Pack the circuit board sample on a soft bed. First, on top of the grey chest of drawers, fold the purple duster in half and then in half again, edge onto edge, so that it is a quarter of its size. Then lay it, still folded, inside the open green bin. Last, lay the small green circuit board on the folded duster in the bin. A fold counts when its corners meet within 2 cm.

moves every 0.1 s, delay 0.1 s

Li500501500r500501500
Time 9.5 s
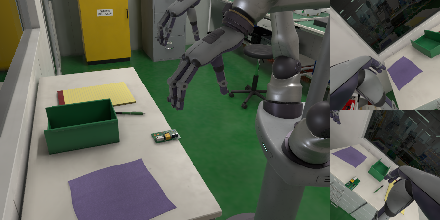C530 R512572495499600500407500463105t516488636i528615637m506616638r482616634 L519575393501600500593499536106t517512636i528385637m505384638r482384634

R498504494t500506501i499494501m500494500r501494500 Lt500494501i499506501m500506500r501506500
R495511484499500502500t500511501i499489501m500488500r501488500 Lt500489501i499511501m500512500r501512500
R493517475499500503500t500511501i499487500m500488500r501488500 Lt500488501i499513500m500512500r501512500
R492521470499500503500t500512500i499490500m500488500r501489500 Lt500488500i499511500m500512500r501512500
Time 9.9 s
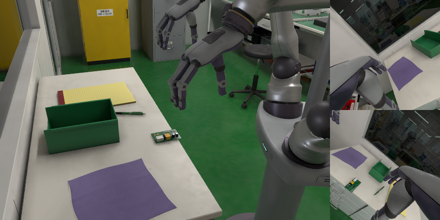C530 R511575490498600500407498463094t517496637i528606639m506607638r483607634 L519574393501600499593499536094t517504637i528394638m505393638r483393634

R490524465498499503500t500511500i499490500m500488500r501489500 Lt500489500i499510500m500512500r501512500
R489526462498499504500t500511500i499489500m500488500r501489500 Lt500489500i499512500m500512500r501512500
R488527460498500505500t500511500i499490500m500488500r501489500 Lt500489500i499511500m500512500r501512500
R488527460498500505500t500509500i499491500m500495500r500495500 Lt500490500i499510500m500512500r501512500
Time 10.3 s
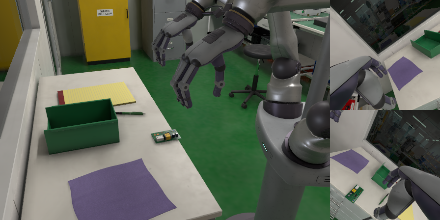C530 R505587473492600498408492462063t517511637i526591638m506591638r485592634 L519574393501600499593500536063t517489637i526410638m505409638r485409634

R488526461497499504500t500502500i500496500m500495500r500495500 Lt500491500i499511500m500512500r501511500
R488527461497499504500t500502500i500497500r500496500 Lt500491500i499505500m500505500r500505500
R488527461498500505500i500497500m500498500 Lt500498500i499506500m500504500r500504500
R488527460498500505500t501512499i499492499m500496499 Lt500497500
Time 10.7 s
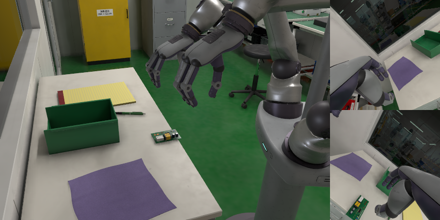C530 R500598458487599495409486462055t517515637i526587638m505587638r485587634 L519574393501600499593500536044t517479637i525419638m506419638r485419634

R488526460497500505500t500500499i500499500m500499500 Lt500498499i500503499
R487526460497499505500t500499500i500502500 Lt500488498i499507499m500504499
R487526460497499504500t499496500 Lt500498500i500501500m500501500
R488525462497500504500m500501500 Lt500493499i500503499m500502499
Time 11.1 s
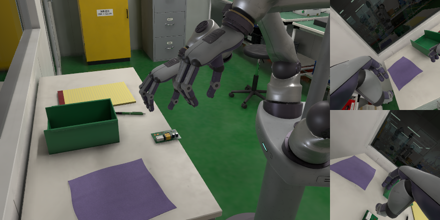C530 R495610440481598493410480461051t517517637i526585638m505585638r485586634 L519574393501600499593500536033t517473636i525425638m505422638r486421634

R489522465 Lt500504501i500496500m500498500
R489520469
R491516475
R493512481
